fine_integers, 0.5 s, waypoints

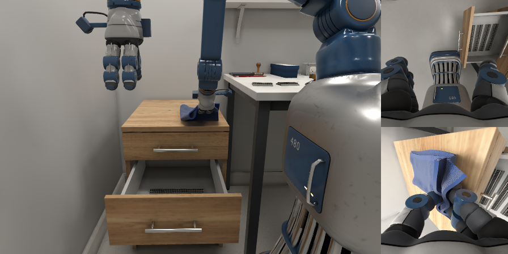R 356 -440 357, 0 -70 -71, 0 71 -70, 0, tips 0 -12 117, 16 8 120, -15 9 120. L 543 -6 520, 0 0 -100, 0 -100 0, 115, tips 0 72 116, 15 -71 117, -15 -71 117. Camera 436 484 563, -3 -96 -29, -100 3 0
35637,-44023,35749,-70,-29037,11965,0,0,-1218,11671,1574,822,11967,-1546,874,11989,54288,-555,52031,-31416,14,13,11460,0,7198,11557,1522,-7067,11728,-1519,-7067,11728

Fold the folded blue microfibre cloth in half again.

35783,-52580,40253,-40,-30316,7749,0,0,-84,10957,1481,14,11562,-1551,72,11591,54303,-559,52021,-31416,13,0,11460,0,7198,11557,1521,-7067,11728,-1519,-7067,11728
